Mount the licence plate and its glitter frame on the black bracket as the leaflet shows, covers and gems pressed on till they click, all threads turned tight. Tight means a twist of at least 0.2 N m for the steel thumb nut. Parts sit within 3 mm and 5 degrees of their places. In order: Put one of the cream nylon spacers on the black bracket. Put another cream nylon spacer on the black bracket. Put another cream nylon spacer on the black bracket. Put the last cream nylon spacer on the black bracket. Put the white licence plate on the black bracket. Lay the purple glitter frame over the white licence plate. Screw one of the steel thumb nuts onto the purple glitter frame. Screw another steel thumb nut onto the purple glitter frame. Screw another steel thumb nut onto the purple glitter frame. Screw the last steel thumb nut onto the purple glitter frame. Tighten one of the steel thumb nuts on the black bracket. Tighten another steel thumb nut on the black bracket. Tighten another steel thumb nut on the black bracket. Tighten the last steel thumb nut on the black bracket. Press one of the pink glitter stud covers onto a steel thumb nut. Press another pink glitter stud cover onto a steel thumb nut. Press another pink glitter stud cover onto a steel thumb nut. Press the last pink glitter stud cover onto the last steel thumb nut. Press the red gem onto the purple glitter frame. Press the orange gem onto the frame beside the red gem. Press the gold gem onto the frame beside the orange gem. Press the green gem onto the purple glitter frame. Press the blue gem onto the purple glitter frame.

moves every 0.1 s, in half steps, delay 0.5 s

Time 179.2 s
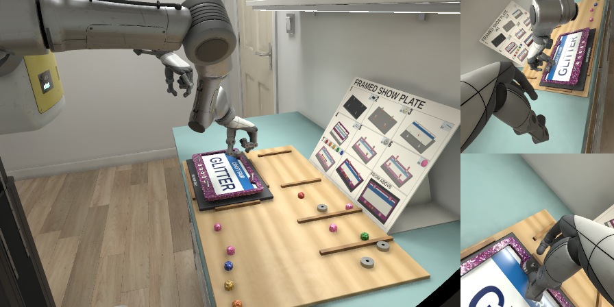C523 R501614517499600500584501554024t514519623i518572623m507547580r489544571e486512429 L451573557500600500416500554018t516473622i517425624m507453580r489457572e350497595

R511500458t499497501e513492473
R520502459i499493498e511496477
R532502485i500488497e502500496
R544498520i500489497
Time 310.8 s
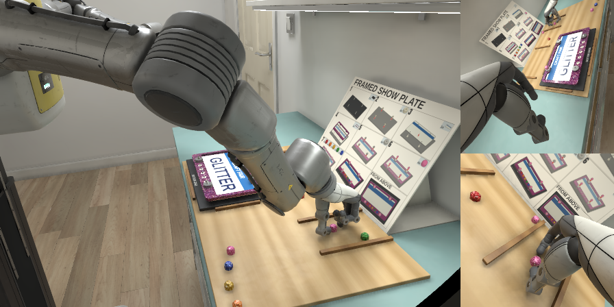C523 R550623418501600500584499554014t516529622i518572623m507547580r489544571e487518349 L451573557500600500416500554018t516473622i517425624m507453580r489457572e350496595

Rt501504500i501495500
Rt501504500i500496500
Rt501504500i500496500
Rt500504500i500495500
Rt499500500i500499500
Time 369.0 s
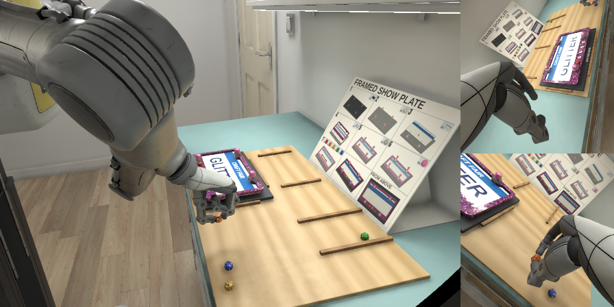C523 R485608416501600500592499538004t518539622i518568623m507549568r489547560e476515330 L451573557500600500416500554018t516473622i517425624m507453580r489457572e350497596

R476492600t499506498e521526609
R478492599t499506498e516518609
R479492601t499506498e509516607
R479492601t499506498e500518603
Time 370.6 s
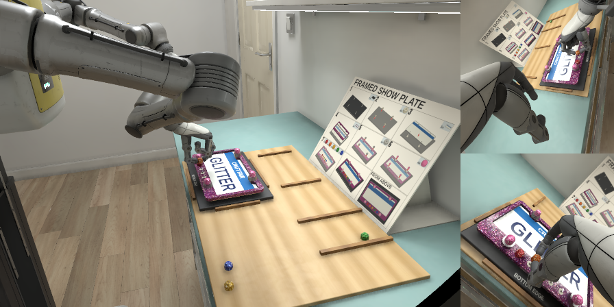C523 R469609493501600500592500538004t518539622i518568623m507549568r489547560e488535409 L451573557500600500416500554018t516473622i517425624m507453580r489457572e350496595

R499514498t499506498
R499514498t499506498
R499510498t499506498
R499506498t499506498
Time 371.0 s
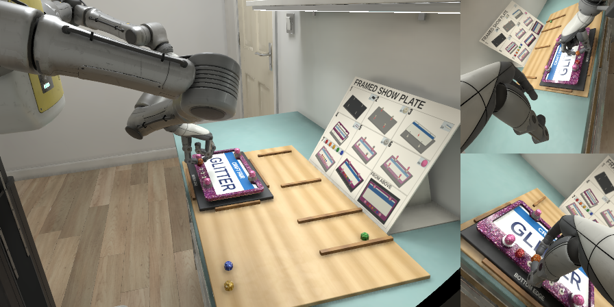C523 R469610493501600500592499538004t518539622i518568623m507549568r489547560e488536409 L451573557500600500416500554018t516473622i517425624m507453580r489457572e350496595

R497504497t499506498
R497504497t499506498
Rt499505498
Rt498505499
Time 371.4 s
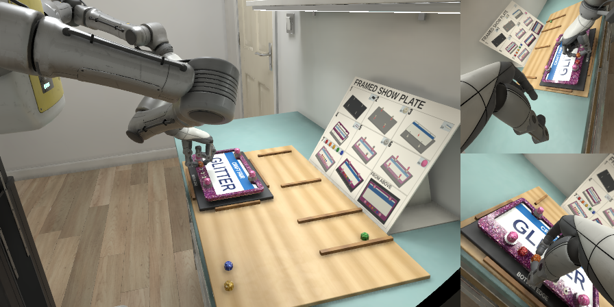C523 R469613494501600500592499538004t518539622i518568623m507549568r489547560e487538409 L451573557500600500416500554018t516473622i517425624m507453580r489457572e350496596

Rt498505499
Rt498506499
Rt498506498
R499492496t498506498
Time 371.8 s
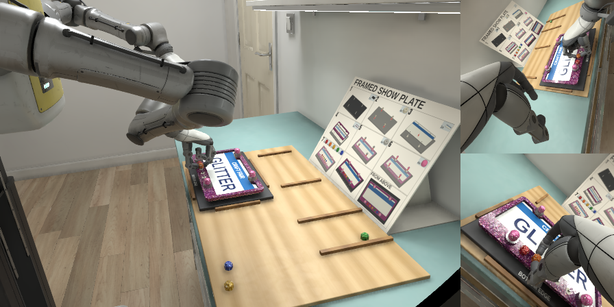C523 R469614494501600500592499538003t518539622i518568623m507549568r489547560e487539409 L451573557500600500416500554018t516473622i517425624m507453580r489457572e350496596

R499484496t498506498
R499478498t498506498
R499476498t498506498e507480505
R499484498t498506498e504486505
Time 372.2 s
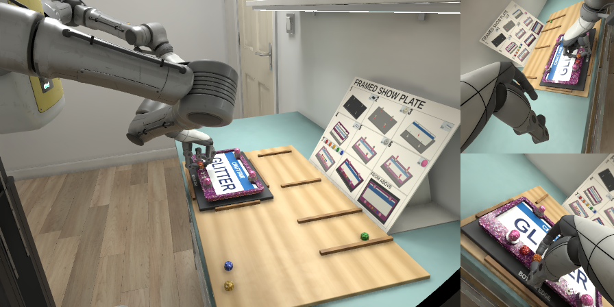C523 R469614494501600500592499538004t518539622i518568623m507549568r489547560e487539409 L451573557500600500416500554018t516473622i517425624m507453580r489457572e350496596

Rt498506498
Rt498506498
Rt498506498
Rt498506498
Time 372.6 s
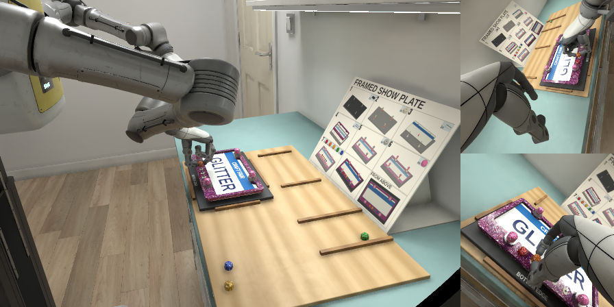C523 R469611494501600500592499538004t518539622i518568623m507549568r489547560e487537409 L451573557500600500416500554018t516473622i517425624m507453580r489457572e350496595

Rt498506498
R499498496t498506498
Rt498506498
Rt498506498
Rt498506498
Rt498506498
Rt498506498
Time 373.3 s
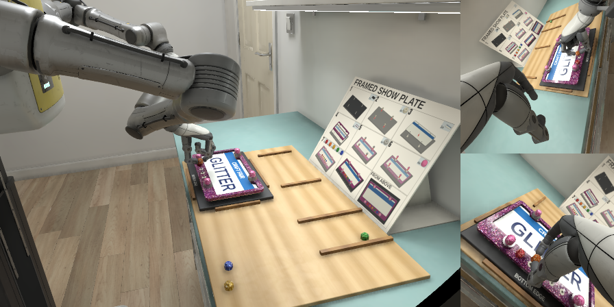C523 R469610494501600500592499538004t518539622i518568623m507549568r489547560e488536409 L451573557500600500416500554018t516473622i517425624m507453580r489457572e350496596

R499502498t498506498
R499508498t498506498
R499514498t498506498
R497514497t498506498
R497512497t498506498
R499508498t498506498
R499504498t498506498
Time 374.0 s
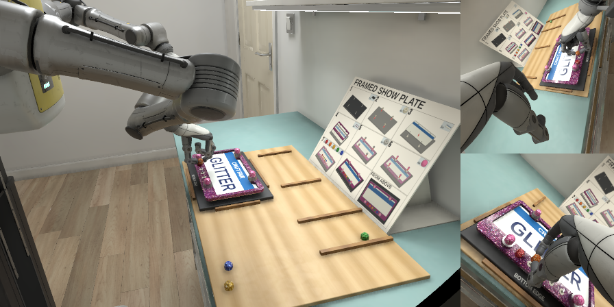C523 R469610493501600500592499538004t518539622i518568623m507549568r489547560e488536409 L451573557500600500416500554018t516473622i517425624m507453580r489457572e350496596

R499504498t498506498
Rt498506498
Rt498506498
R499500498t498506498
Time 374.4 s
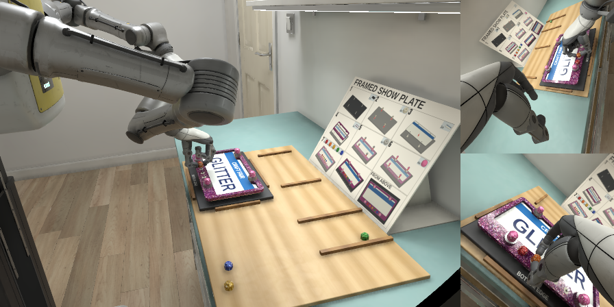C523 R469613493501600500592499538004t518539622i518568623m507549568r489547560e487538409 L451573557500600500416500554018t516473622i517425624m507453580r489457572e350496596

Rt498506498
Rt498506498
Rt499503499i501497499
Rt500501500i500499500
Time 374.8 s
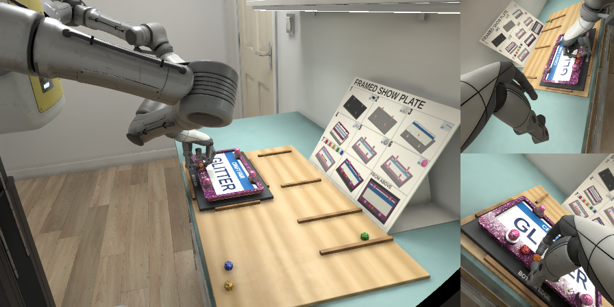C523 R469614493501600500592499538004t518539622i518568623m507549568r489547560e487539409 L451573557500600500416500554018t516473622i517425624m507453580r489457572e350496596

Rt500499500i500501500
hold
Rt500499500i500501500
Rt500499500i500501500
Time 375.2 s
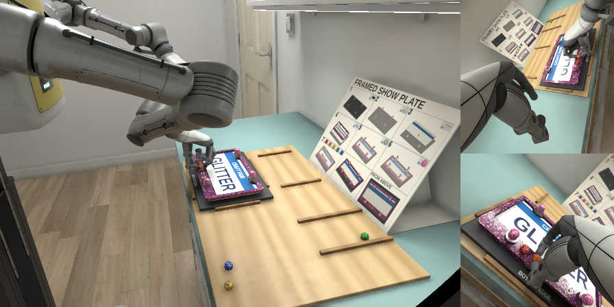C523 R469614493501600500592499538004t518539622i518568623m507549568r489547560e487539409 L451573557500600500416500554018t516473622i517425624m507453580r489457572e350496596

Rt499496500i499504500
Rt500497500
Rt499495500i500502500m500499505r500498504
Ri500499500m500498508r500497507
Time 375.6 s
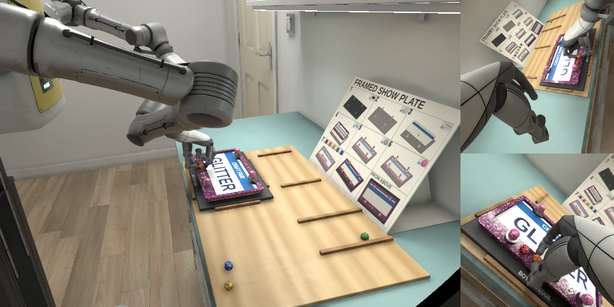C523 R469614494501600500592499538006t517537622i518570623m507549568r489547560e487539409 L451573557500600500416500554018t516473622i517425624m507453580r489457572e350496596

R500496497i500498500m500498508r500497507
R504492499m500500506r500499506
R504484499m500500505r500500504
R500472497e507482502
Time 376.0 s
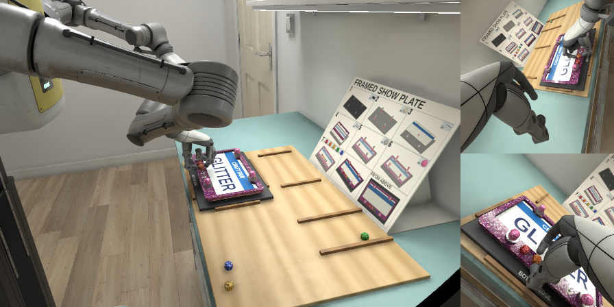C523 R469614494501600500592499538011t517534622i517573623m507549568r489547560e487539409 L451573557500600500416500554018t516473622i517425624m507453580r489457572e350496596

R498474494t501504500i501497500m500500502r500500502e507480502
Rt501505500i501495500
Rt501505500
R499500498t501505500i500495500
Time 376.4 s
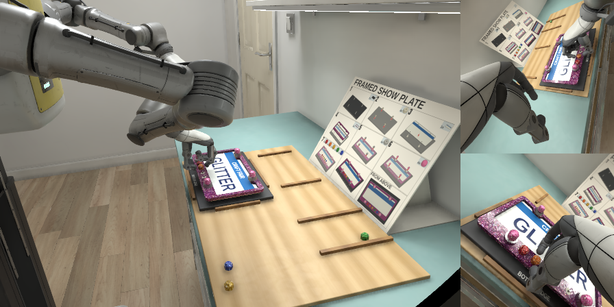C523 R470614494501600500592499538012t516531622i518572623m507546577r489543568e487538408 L451573557500600500416500554018t516473622i517425624m507453580r489457572e350496596

R499502498t501505500i500495500
Rt501505500i500495500
R499502498t501505500i501495500
Rt501505500i501495500
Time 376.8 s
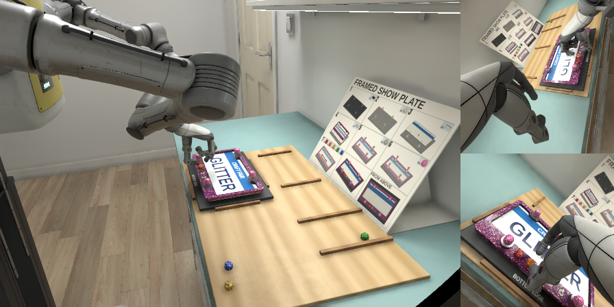C523 R470610493501600500592499538008t517534622i518569624m507547580r489544572e488535408 L451573557500600500416500554018t516473622i517425624m507453580r489457572e350496596

R499504498t501505500i501495500
R499508498i500495500
R497512497t500503499i500497499r500500499
R497516497500500503500t501508497i501493497m500500498r500500497
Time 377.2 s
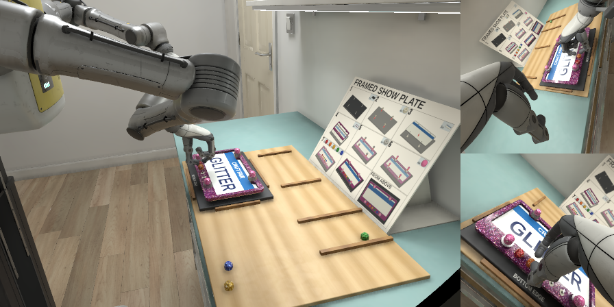C523 R470610493501600500592499538000t518540622i519563624m507547580r489544572e488536408 L451573557500600500416500554018t516473622i517425624m507453580r489457572e350496596

R496518495t501513494i502488493m500500496
R498516494t502515494i503486493r500500497
Rt501514494m500500497r500500497
Rt501514494m500500497r500500497
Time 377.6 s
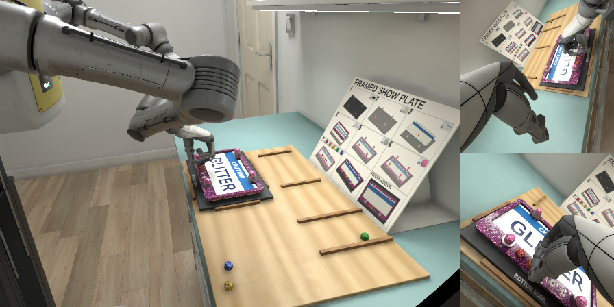C523 R470611494501600500592499538000t519545623i520558624m507547580r489544572e488536408 L451573557500600500416500554018t516473622i517425624m507453580r489457572e350496596

Rt501514494m500500497r500500497
R496498490t501511495i502489495
R498470480t499500499i500499499m500500502r500500502e511478491
R506454455t498488501i499511501m500499504r500500505e519466467
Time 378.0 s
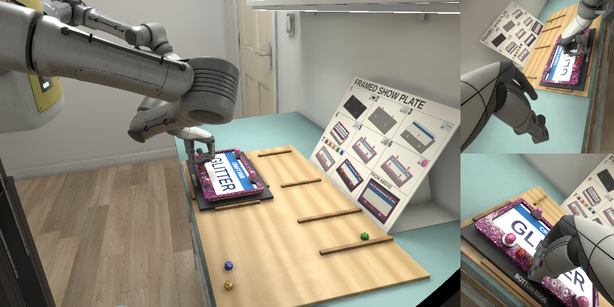C523 R470612494500600501592500538000t519546621i520557622m507547577r489544569e487537408 L450573557500600500416500554018t516473622i517425624m507453580r489457572e350496596

R514460419t497484501i498515501m500498504r500500506e522468431
R517482392m500499503e518476405
R519496385t499493500m500500502e510482393
R519504385m499502503e503482391
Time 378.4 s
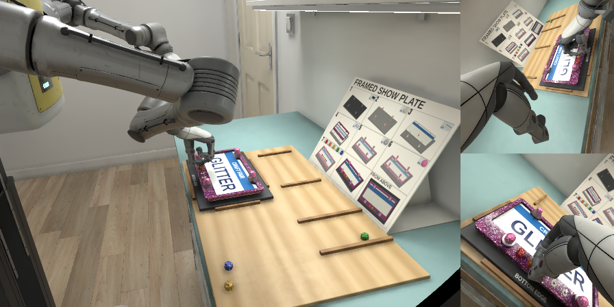C523 R470612493499600501592500538000t519546621i520557622m507547573r489544565e488537407 L451573557500600500416500554018t516473622i517425624m507453580r489457572e350497596

R517508386499500498500e497480391
R519508388e489480387
R517506386e479480382
R517506386e472474383
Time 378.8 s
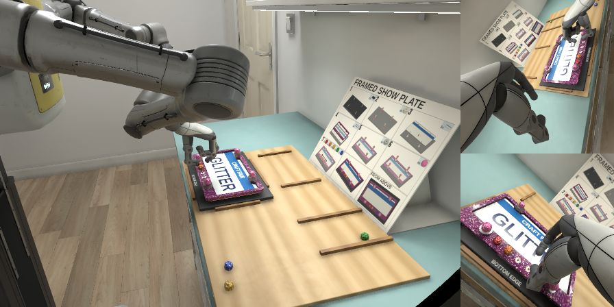C523 R473605478500600501592500538010t517532622i518570623m507545578r489544571e492531393 L451573557500600500416500554018t516473622i517425624m507453580r489457572e350496595

R519506385e465466384
R519508388e457464384
R519508388e449460390
R517506386e440458395
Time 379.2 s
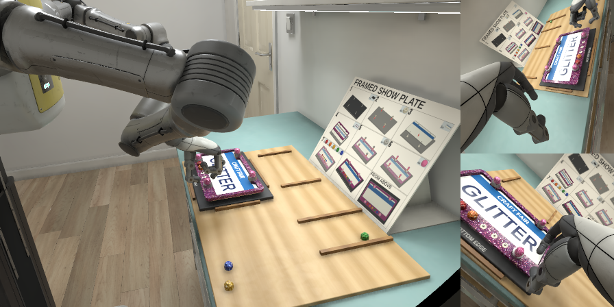C523 R477606454501600501592499539014t516529622i518572624m506547580r489544571e491527369 L451573557500600500416500554018t516473622i517425624m507453580r489457572e350496595

R517506386e436454402
R520506387e431450409
R519506388e427454420
R519506388e428454430
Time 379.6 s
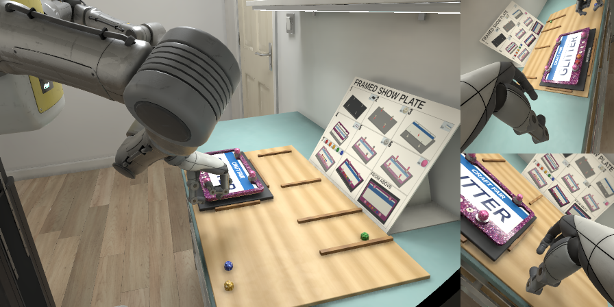C523 R481608430501600500592499539014t516529622i518572624m506547580r489544571e484521343 L451573557500600500416500554018t516473622i517425624m507453580r489457572e350496595

R519508388e428458439
R515518405e442476455
R510534433e469502480
R507536462
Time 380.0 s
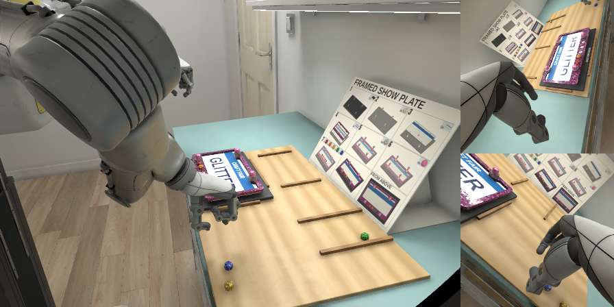C523 R486609405501600500592499539014t516529622i518572624m506547580r489544571e470511321 L451573557500600500416500554018t516473622i517425624m507453580r489457572e350496595

R502518485
hold
R497498500
hold
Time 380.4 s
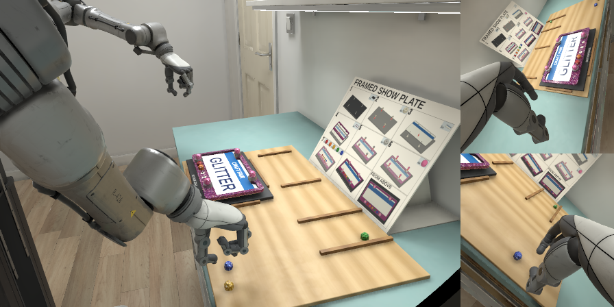C523 R490612382501600500592499539014t516529622i518572624m506547580r489544571e455503308 L451573557500600500416500554018t516473622i517425624m507453580r489457572e350496595

hold
hold
R500500503
hold
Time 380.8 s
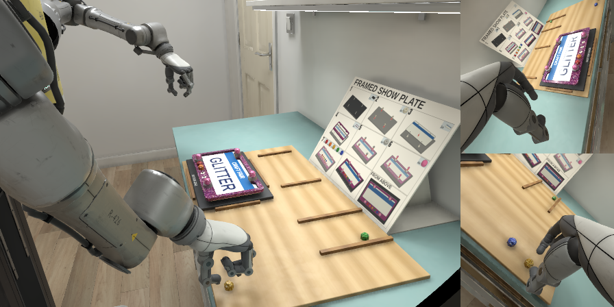C523 R491617377500600500592500539014t516529622i518572624m506547580r489544571e453504307 L451573557500600500416500554018t516473622i517425624m507453580r489457572e350496596

hold
hold
R499510498
R500520500
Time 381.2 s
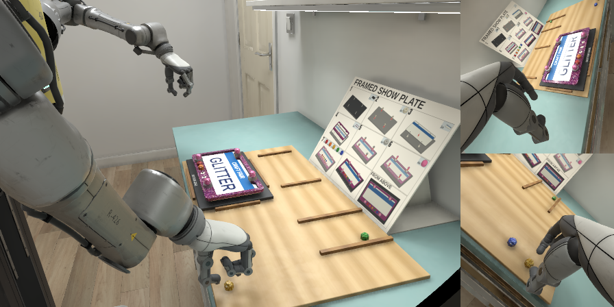C523 R491617377500600500592500538014t516529622i518572624m506547580r489544571e453504307 L451573557500600500416500554018t516473622i517425624m507453580r489457572e350496596

R500524500502500499500
R500522500
R499516498
R497508500
